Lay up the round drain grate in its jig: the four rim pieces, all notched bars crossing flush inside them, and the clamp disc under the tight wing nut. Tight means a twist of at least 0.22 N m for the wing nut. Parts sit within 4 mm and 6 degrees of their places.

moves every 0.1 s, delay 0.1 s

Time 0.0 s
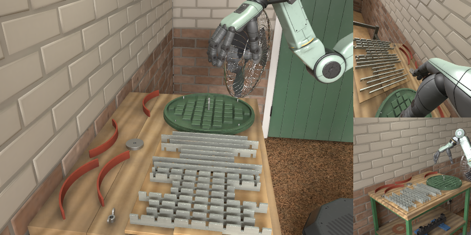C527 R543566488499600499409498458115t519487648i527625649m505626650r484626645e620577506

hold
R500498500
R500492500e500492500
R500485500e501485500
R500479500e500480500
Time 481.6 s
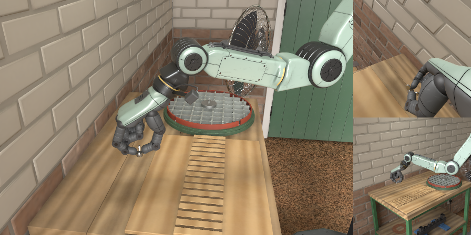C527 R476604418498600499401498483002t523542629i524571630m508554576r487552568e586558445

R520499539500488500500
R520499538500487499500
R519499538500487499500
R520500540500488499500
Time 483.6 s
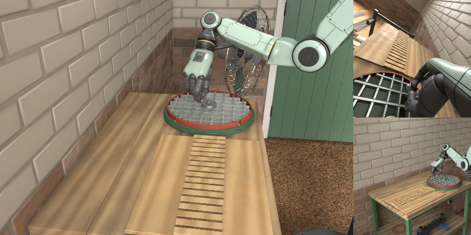C527 R518606504499600498455498411001t523542629i524570630m508554576r487552568e599562485

R513505531500491499500
R511504525500492499500
R510502519501494499500
R507502513501496499500
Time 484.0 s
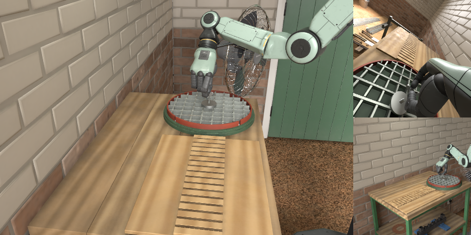C527 R524608517500600498468498405001t523542629i524570630m508554576r487552568e596558493

R504501508
hold
R501500501
hold
hold
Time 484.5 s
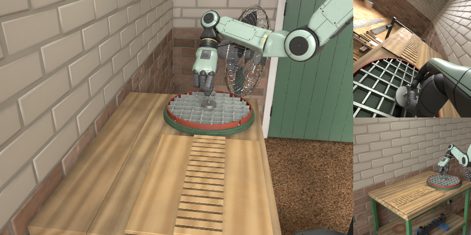C527 R526608520500600498470498405001t523542629i524570630m508554576r487552568e596556495

hold
R500500499500499500500
hold
R499500500
hold
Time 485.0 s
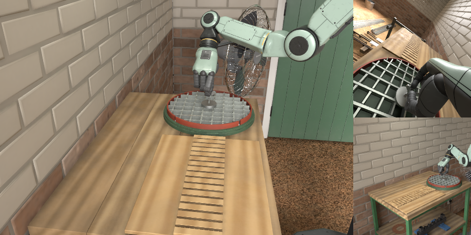C527 R526608520500600498471498404001t523542629i524570630m508554576r487552568e596556495

R500502500
R501503500
R500503500
R500503501
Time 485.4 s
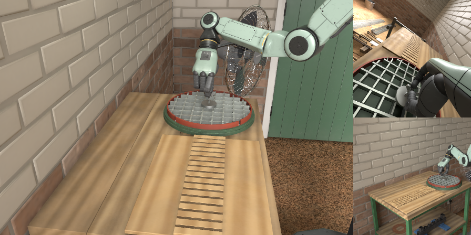C527 R526609520500600498471498404001t523542629i524570630m508554576r487552568e596556496

R500502501
R501502500
R500502500
R500503500
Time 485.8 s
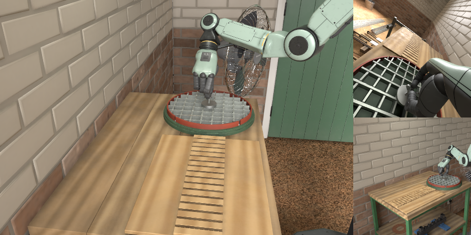C527 R526610520500600498471498404001t523542629i524570630m508554576r487552568e596556496

R499502500
R499503500
hold
R500502500
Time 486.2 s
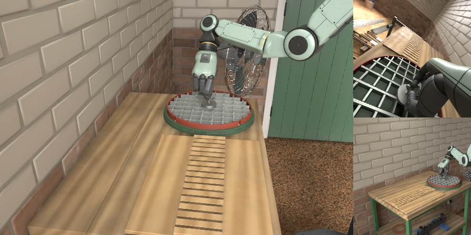C527 R526612520501600498471498404002t523542629i524570630m508554576r487552568e595556496

R500502499
hold
R500501500
R500501500
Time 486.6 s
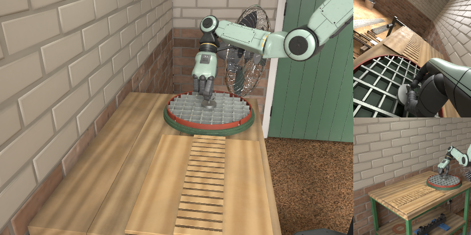C527 R526612520500600498471498404002t523542629i524570630m508554576r487552568e595556496

R501501500
R501501499
hold
hold
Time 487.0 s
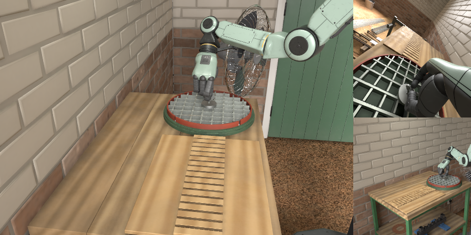C527 R526613520500600498471498404002t523542629i524570630m508554576r487552568e596556496

hold
hold
hold
hold
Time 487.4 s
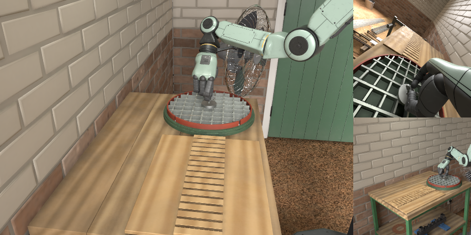C527 R526613520500600498471498404002t523542629i524570630m508554576r487552568e596556495

R500501500
hold
R500502500
R500502500
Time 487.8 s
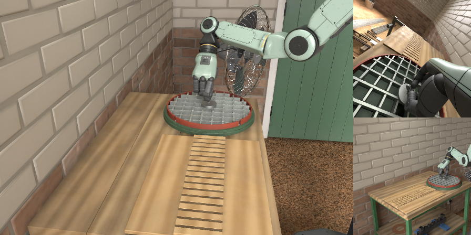C527 R526613520500600498471498404002t523542629i524570630m508554576r487552568e596556496

R500502500
R500502500
R501502500
R500501500
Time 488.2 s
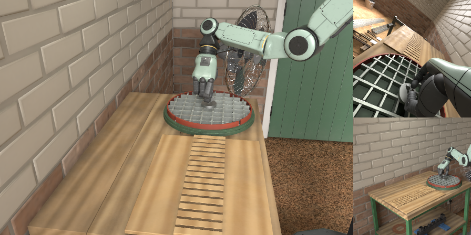C527 R526614520500600498471498404002t523542629i524570630m508554576r487552568e596556496

R500502500t500504498i501497498
R500500500i501496498
hold
hold
hold
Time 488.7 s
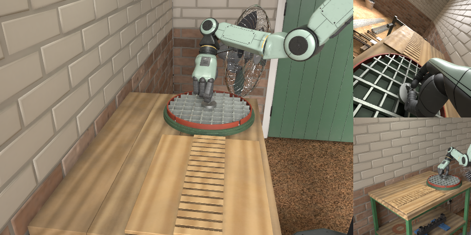C527 R526614520500600498471498404002t523542629i525570630m508554576r487552568e596556496

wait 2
R501500500500502500500t500502499i500498499m500499502r500499502
R501500500500506500500m500499504r500499503
R500501500500510500500m500499504r500499503
R500501501500514500500t500503499r500499502
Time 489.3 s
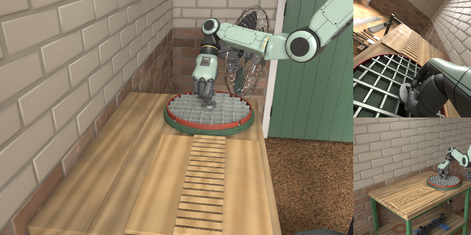C527 R526614520500600498465499406001t522542628i524570630m508553579r487551570e597557495

R501501501500518500500i500497499
R501501501500521500500t501504499m500500499
R500501501500522501500t502504498i501496498m500501498r500501499
R501501501501522501500t502505498m500501497r500501498
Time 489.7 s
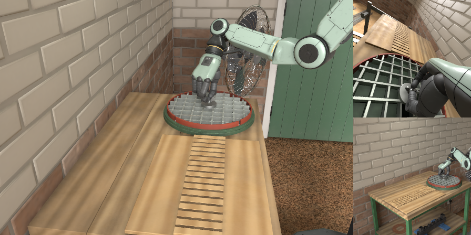C527 R526614521500600498440499420000t521542628i524570630m508553580r487550571e603561492

R501501501500523500500i501495498r500501497
R501501500500523500500m500500498
R501502500500523500500r500501498
R501502500500523500500
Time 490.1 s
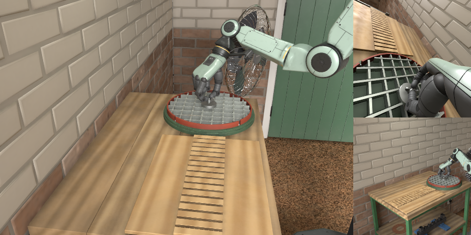C527 R526614521499600498416499445001t521542628i525570630m508554577r487551568e611566485

R502501500501522500500
R502501500501522500500
R501502500500523500500
R501502500500523500500
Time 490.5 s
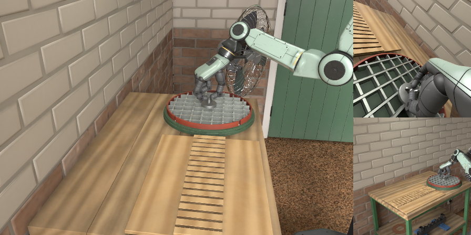C527 R527614521499600499403499477001t521542629i525570630m508554576r487552567e618570478

R502501500500523500500
R502501500501523500500
R501502500501522500500
R501502500500522500500
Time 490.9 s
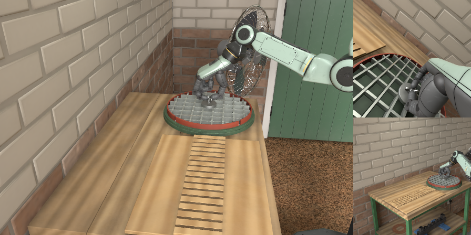C527 R527614521499600499401499512001t522542629i525570630m508554576r487552567e624572471

R502501499500523500500
R502501499501523500500
R501502499501522500500
R501502499500523500500
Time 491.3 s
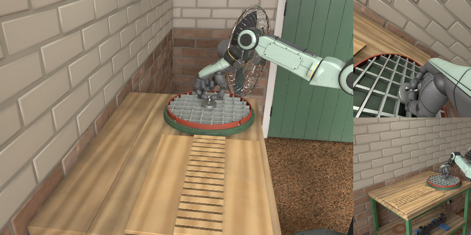C527 R528614521498600500410498544000t522542628i525570630m508554576r487552567e628573467

R501502499500523500500
R501501499500522499500
R501501499500523499500
R501502499501523500500
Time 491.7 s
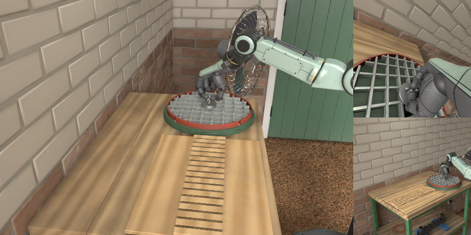C527 R528614521498600500431499572000t521542628i525570630m508554576r487552567e628573465

R501502499501522500500
R501502499500522499500
R500501499500523499500
R500501499500523499500
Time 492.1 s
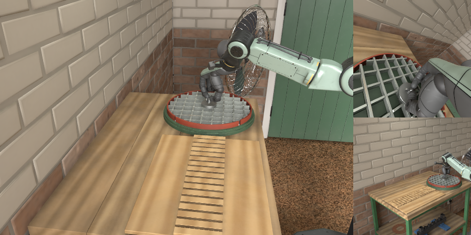C527 R529615521498600501459498591000t522542628i525570630m508554576r487552567e625573464

R500502499500523499500
R500501499500523499500t503505498
R500501499500522499500
R500501499500522500500
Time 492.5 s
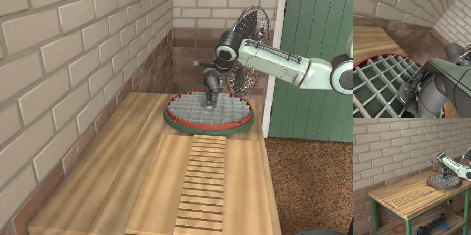C527 R529615520499600502493498600000t522542628i525570630m508554576r487552567e618571465

R499501499500521500500
R499501499500518499500
R499501500499513499500
R499501500499509499500
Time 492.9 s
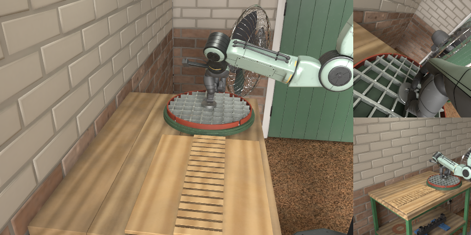C527 R529615520499600502520498598001t522542628i525570630m508554576r487552567e610569467

R499501500500506499500
hold
hold
R499500500
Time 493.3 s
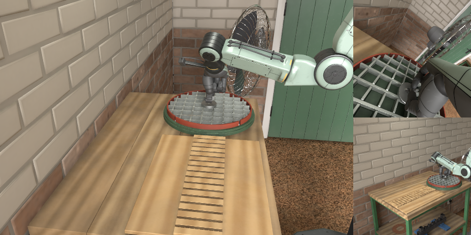C527 R529615519500600502530498596001t522542629i525570630m508554576r487552567e606568467

hold
R498500500
R498499501
hold
R497498501
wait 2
R498499500
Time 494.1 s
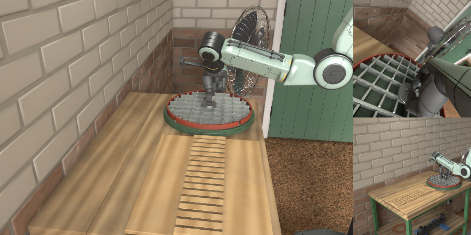C527 R529614519500600502530498596001t522542629i524570630m508554576r487552567e606568467

hold
hold
R500500500
Rt502506497i500496498
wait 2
Rt501504498i500498499
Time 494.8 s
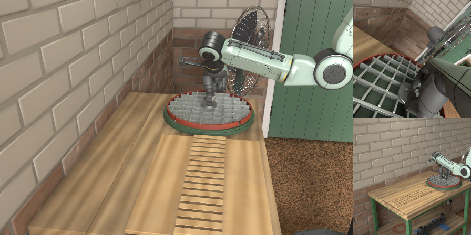C527 R529614519500600502529498596002t522541629i524570630m508554576r487552567e606568467

Rt500501500i500499500
Rt500499500i500501500
hold
Rt500498500i500502500
Rt500496500i499505500m500499505r500498505
Rt500494500i499507500m500498508r500497508
Rm500499509r500497508
Rt500497500m500500507r500499506
Rm500501505r500500504
